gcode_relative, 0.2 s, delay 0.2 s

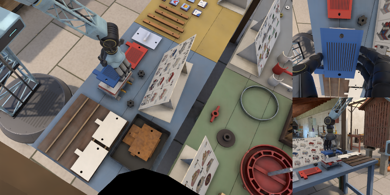R 694 249 155, -2 0 -100, 100 -8 -2, 104, tips 0 -67 176, 30 61 178, 0 61 178, -30 61 178. Base. Camera 1105 -264 1222, -16 38 -91, 89 45 3

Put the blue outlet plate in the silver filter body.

G91 G1 X-0.1 Y-0.3 Z-2.6 A0.0 B0.0 C0.0 S89.3
